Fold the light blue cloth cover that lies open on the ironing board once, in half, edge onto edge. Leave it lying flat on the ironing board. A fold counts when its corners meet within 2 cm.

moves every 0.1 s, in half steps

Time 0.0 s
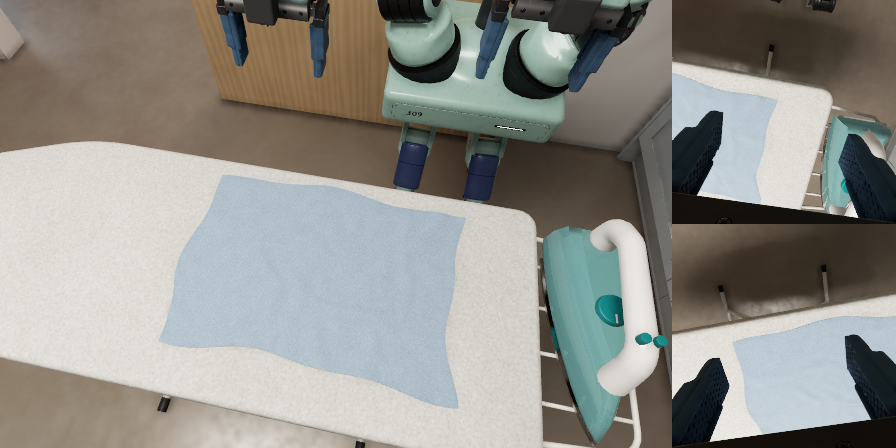C561 R481597364500600500598500481094e504546435 L554588348500600500598500481094e610548394

R500500500500500500492 L500500500500500500492
R492510497500490500500 L499512496500510500500
R481524493500474500481 L496528489500526500488
R468540487500454500500 L491550482500546500500
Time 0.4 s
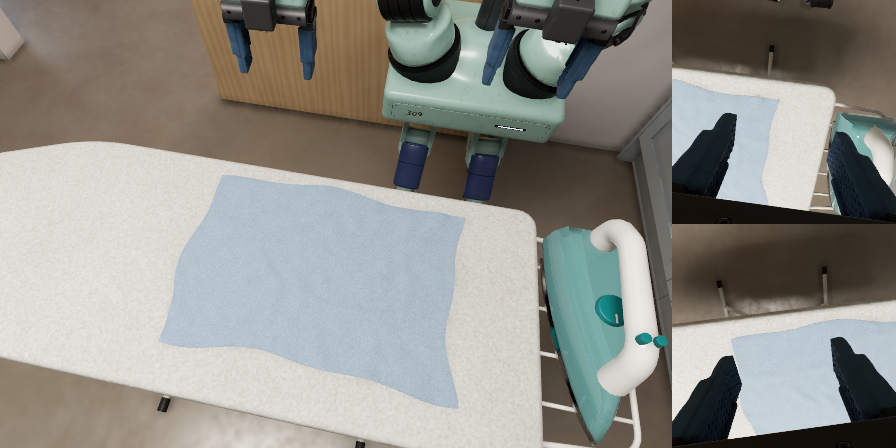C561 R479600363500600500599500490073e503546434 L554591347500600500596500472074e610548394

R458552483500440500486 L487564478500560500485
R450562482500430500500 L486578476500572500500
R446570482500422500484 L486586474500580500484
R445574479500416500500 L484592473500586500500
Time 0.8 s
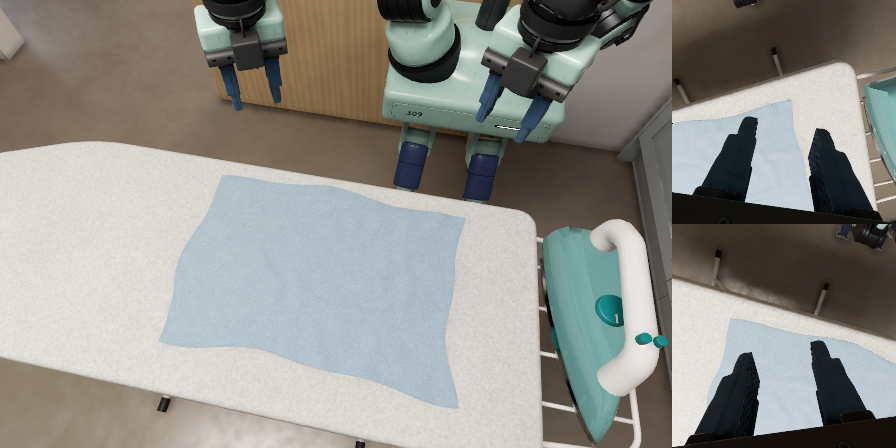C561 R470611360500600500594500533043e501548429 L551605343500600500574500433043e609549391

R445576479500410500489 L484594471500590500489
R446576480500410500500 L486596474500590500500
R450576482500412502500 L488594474500590500500
R458572483498416502500 L489590478500584500500
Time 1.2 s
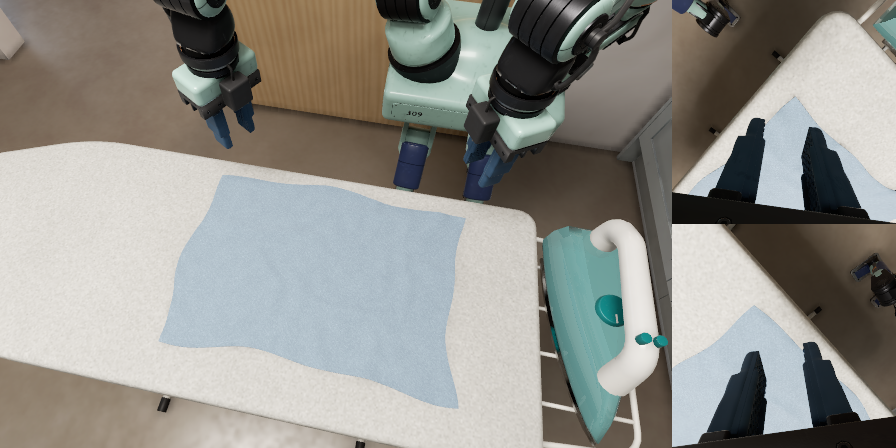C561 R461625356500600500563500578032e496552422 L549622338500600500527500404032e607553385

R464568486498422502500 L489582480500578502500
R471558489500432500500 L492574487500568502500
R479550493500442500500 L496562489500560500500
R488534496500458500500 L497544493500542500500
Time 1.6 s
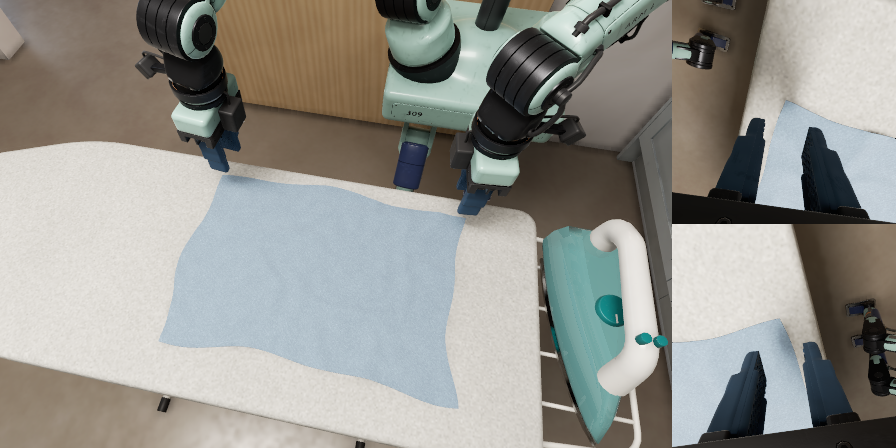C561 R456635354500600500526500596032e492556417 L547635335500600500486500401032e605557380

R494518499 L498522498500522500500
hold
R500500500
hold
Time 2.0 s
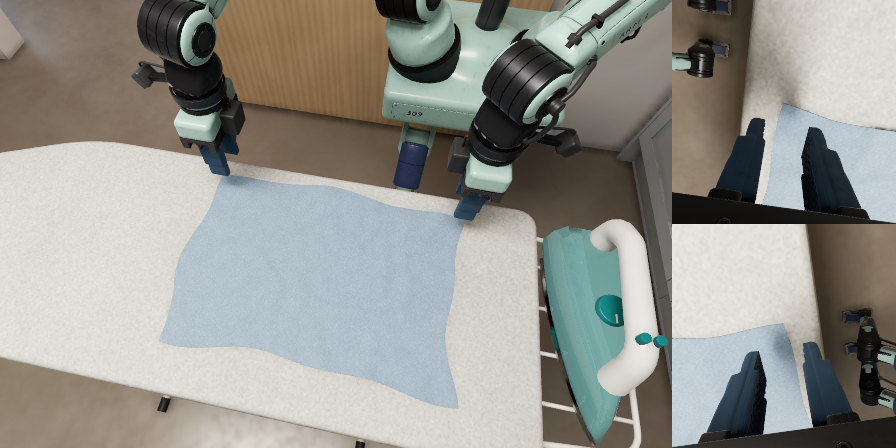C561 R456636354500600500520500598032e492557417 L547636335500600500480500402032e605558378

R500500500500500500497 L500500500500500500497
R500518498500500500497 L496518499500500500497
R500546498 L494546497
R500562498 L492562497
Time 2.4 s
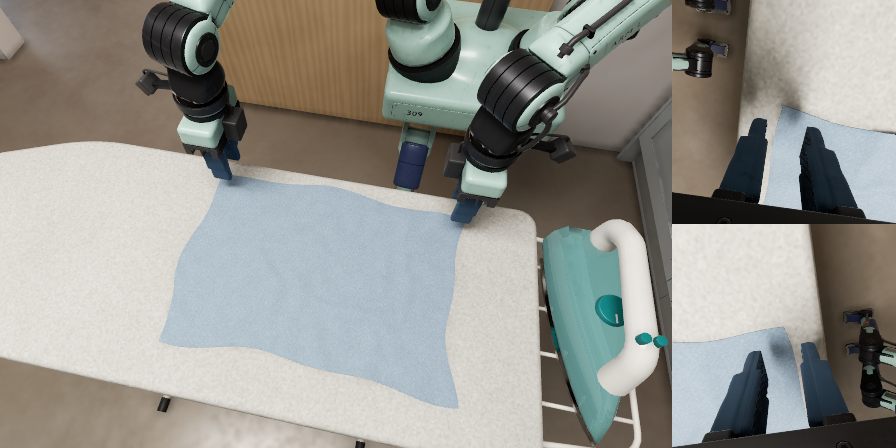C561 R456641354500600500520500598029e491558416 L547641335500600500480500402029e604559378

R498556498 L494556497
R500538500 L498538500
R500526500 L502526500
R500516500 L502518500
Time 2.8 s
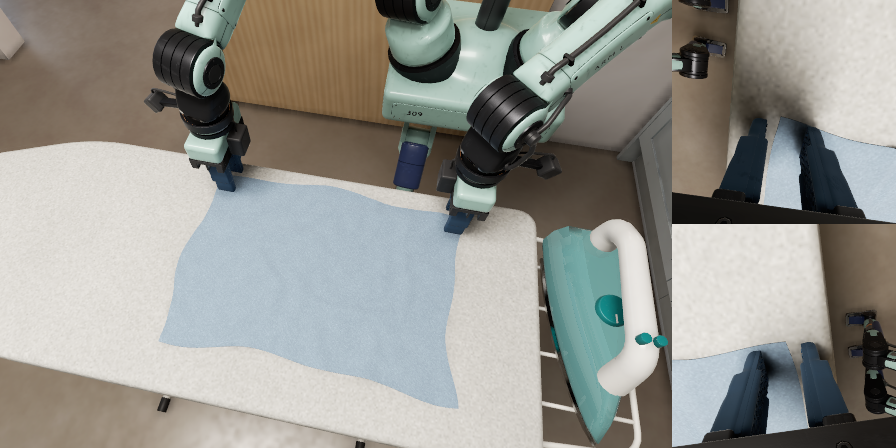C561 R456647354500600500520500598029e490560414 L546647335500600500480500402029e602561376

R500512500
hold
hold
R501508496502500498494 L501508496502500498494
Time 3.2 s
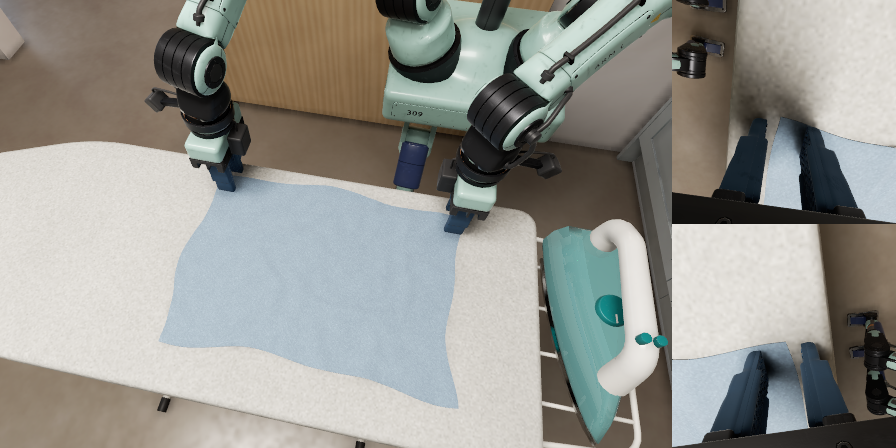C561 R456647354499600499520501598029e490560414 L546647335500600499480499402027e603561376

R499506494502500498486 L499506494502500498486
R497506491 L499506492
R497506491502500498493 L499506492502500500493
R498506490 L498506488
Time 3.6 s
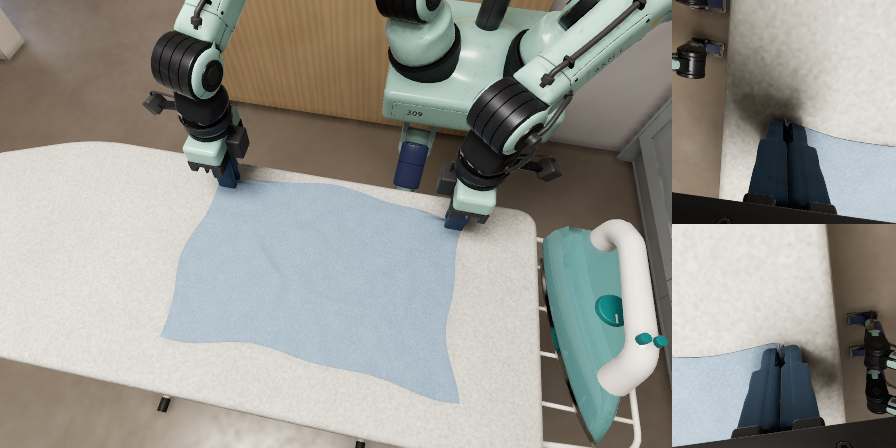C561 R455647352500600500520500598005e489560413 L546647333500600500480500402005e602562375

R498506490500500500495 L498506488500500500495
R498506488 L498506488
R498506488 L498506490
hold
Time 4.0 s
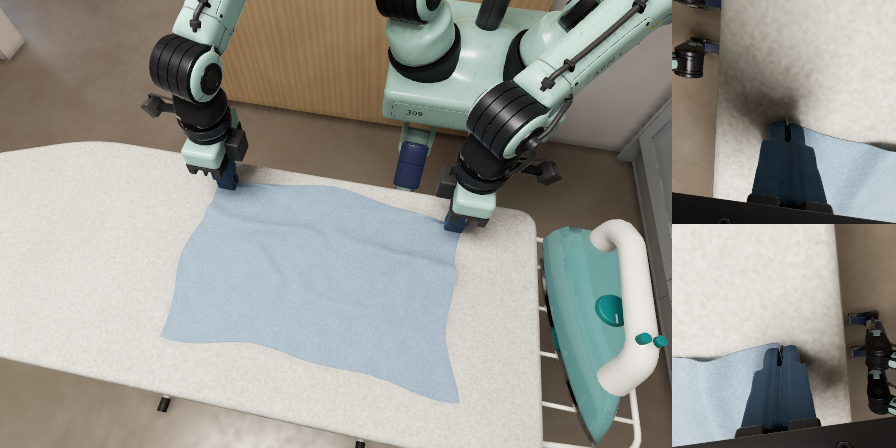C561 R455647351500600500520500598002e489561412 L546647332500600500480500402002e601562374

R499504494 L499504494
R501500496 L501500496
R501496496 L501494496
R501482496 L500482498
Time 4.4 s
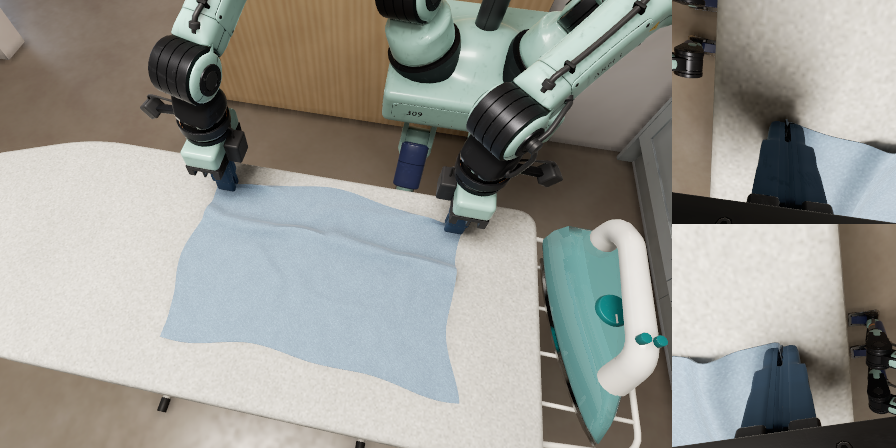C561 R455647350500600500520500598002e489561412 L546647331500600500480500402002e601562374

R500464498 L500464500
R500438502 L500438502
R500418502 L502416502
R501404504 L501404504
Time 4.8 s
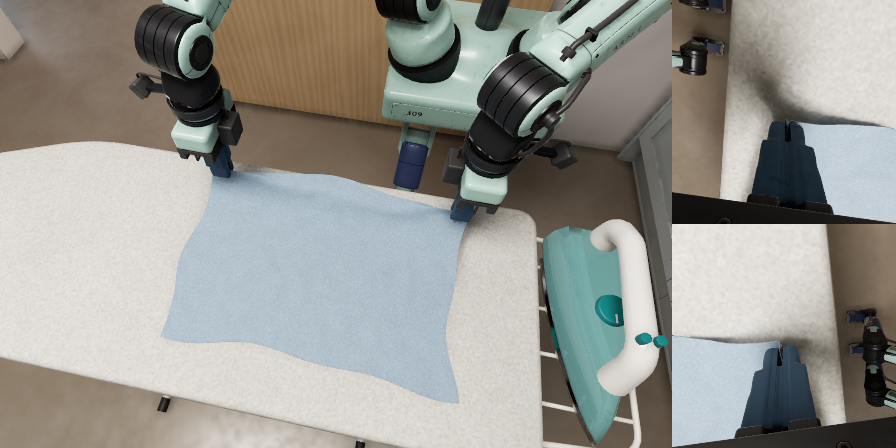C561 R455636350500600499520501598002e491559414 L546635332500600499480499402002e603560376

R501404504 L501406504
R501416506 L501416504
R499432504 L499432504
R500460502 L500458502
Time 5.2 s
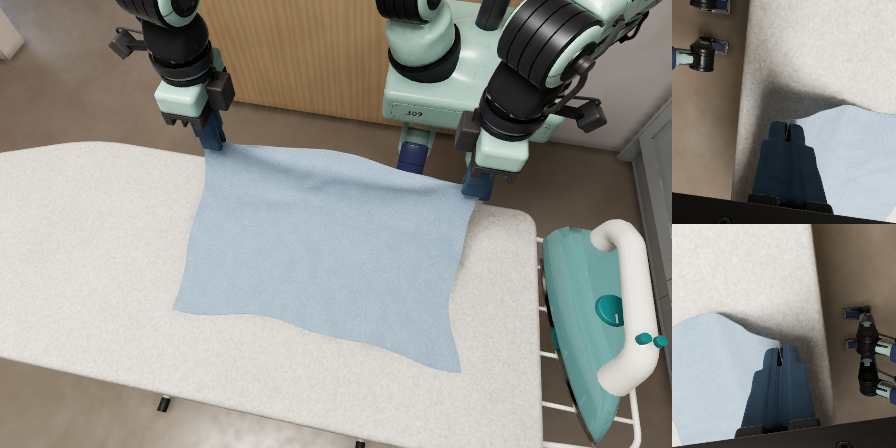C561 R455621351500600499520501598002e493557416 L546621332500600500480500402002e604557379

R500482500 L500482502
hold
R500500500
hold
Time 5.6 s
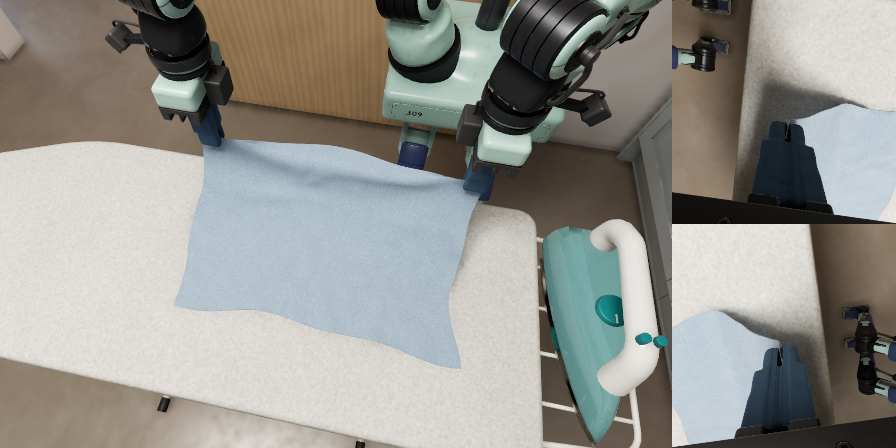C561 R455620351500600500520500598002e493556416 L546620333500600500480500402002e604557380

R499500496 L499500496
R494502473494500501500 L494502473496500501500
R488506446488500502500 L488506446490500502500
R483512416481500503500 L483512416483500503500
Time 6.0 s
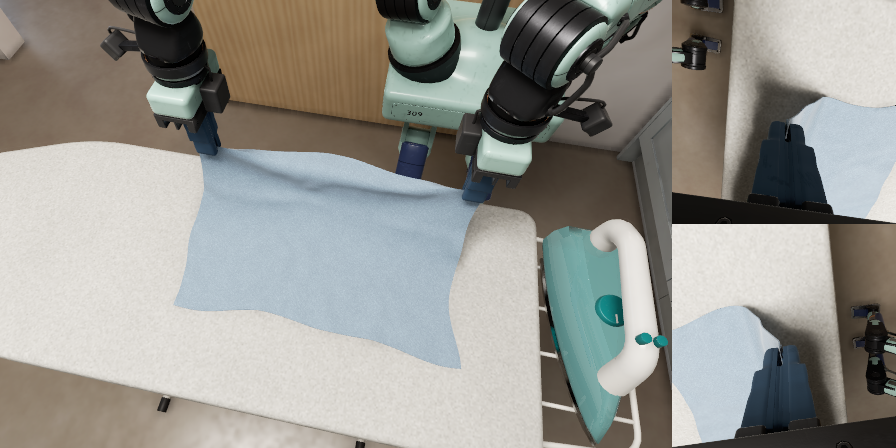C561 R454620346499600495520505598002e492558414 L545620327499600496480496402002e603559378

R477520399479500505500 L481520400481500503500
R476530391479500505500 L480530392481500503500
R476540391479500505500 L480540392483500503500
R478548395479500505500 L481550398481500505500
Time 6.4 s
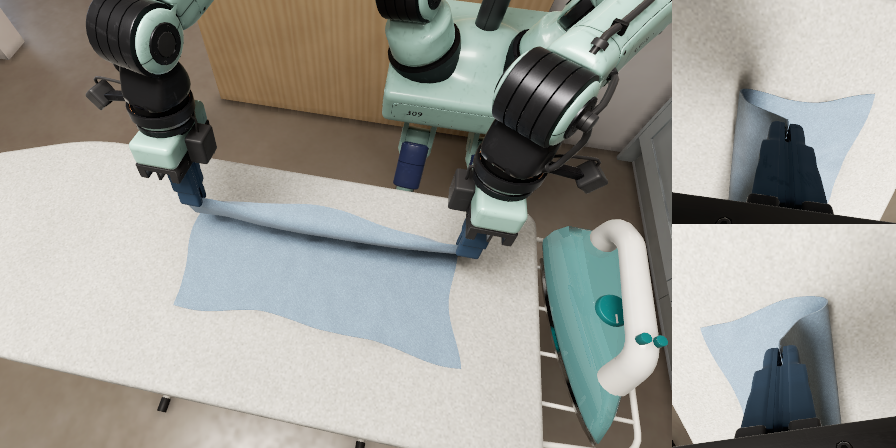C561 R450626327497598483520517596002e489567403 L541626308497599486480486403002e596567372

R478554404479500507500 L482554404481500505500
R481558414479500507500 L484556419481500505500
R485558427479500507500 L489558429481500503500
R487554441479500505500 L490556444481500503500
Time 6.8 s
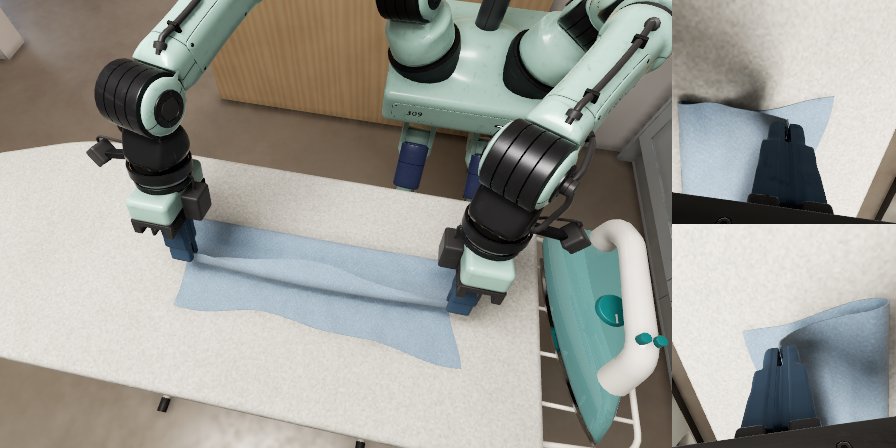C561 R447636311494595471519530593002e487576395 L539636294495597475480474405002e591576366

R489550456479500505500 L493550456483500503500
R492540470 L495542469487500504500
R495532481 L497530479
R498518490 L498520490
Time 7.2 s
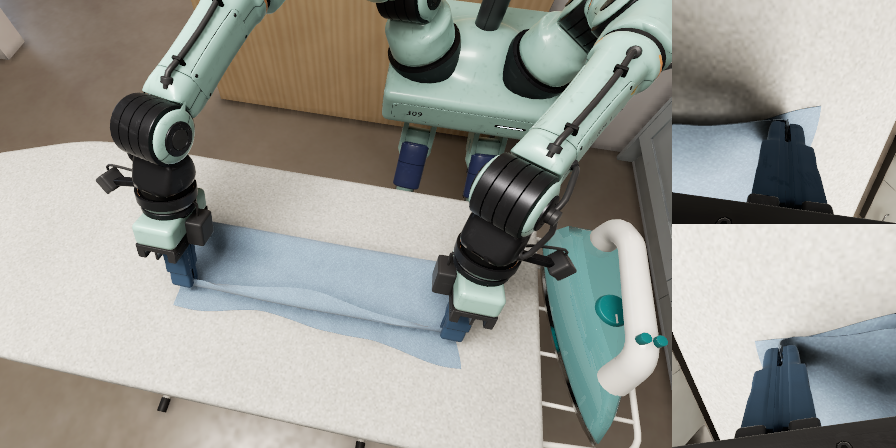C561 R446643306493593464519537591002e485579393 L538643288493595468481468407002e590580364

hold
hold
R500500502498500500500
hold
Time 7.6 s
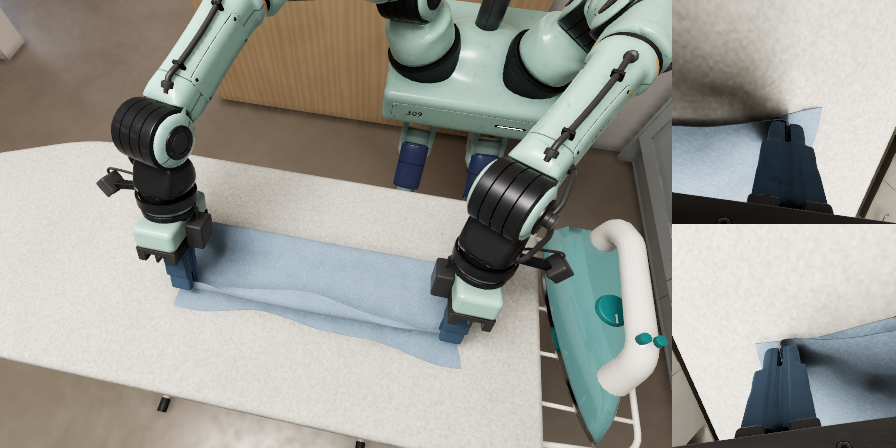C561 R446644306492593463519537591002e485580393 L538644288493595468481468407002e590580364

hold
hold
R496500485 L497500483
R493500469 L495500469
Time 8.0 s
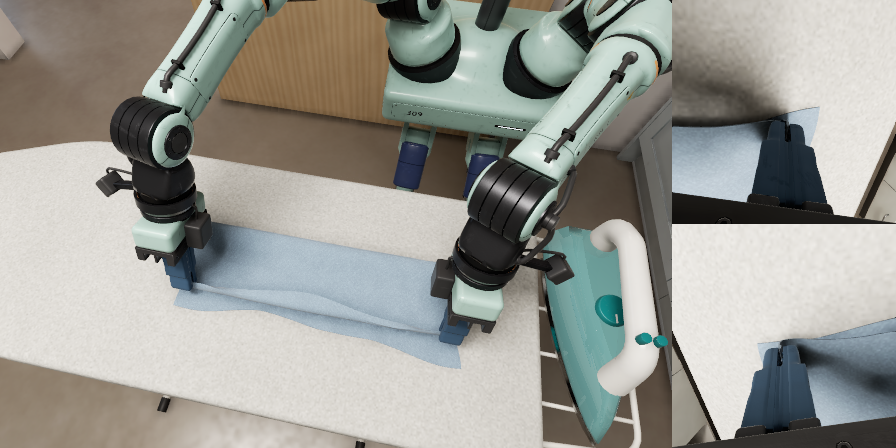C561 R446643305493593463519538591002e485580393 L537644287493595468481467407002e589581363

R492502462 L492500462
R493502469 L495502469
R495500483 L497500483
hold
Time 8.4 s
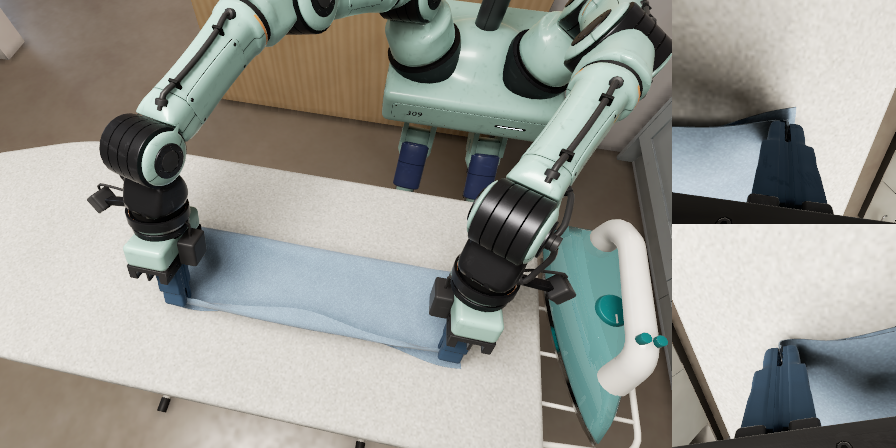C561 R445644300493593463519538591002e486588387 L537644282493595469481468407002e585589361

L498498498
hold
hold
hold
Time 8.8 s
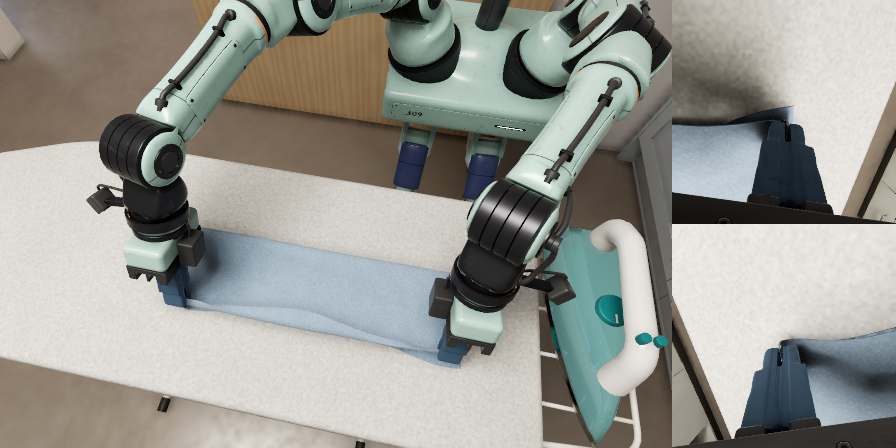C561 R445644300493593463519538591002e486589387 L537644282493595468481468407002e585590361

R500500500500500500514 L500500500500500500514
hold
R500500500
hold
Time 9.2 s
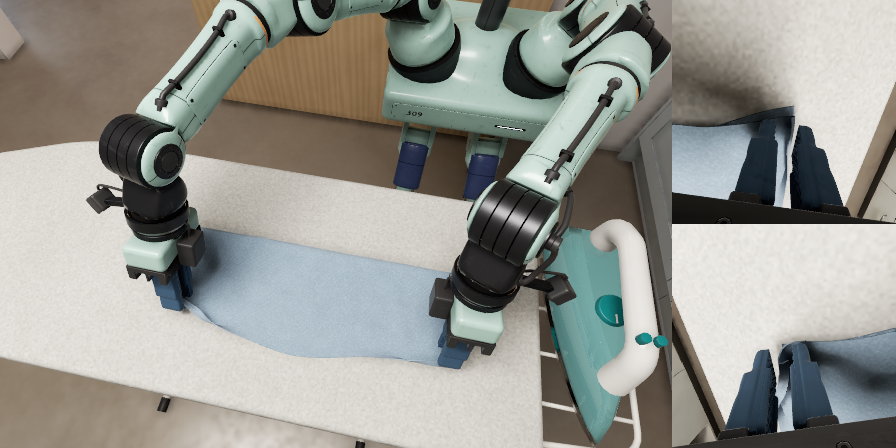C561 R445644300493593463519538591016e486589387 L537644281493595468481468407016e585590361

R500498500500500500518 L500500500500500500518
R500492502 L500494502
R501486504500500500512 L501486504500500500512
R502472510 L502470510
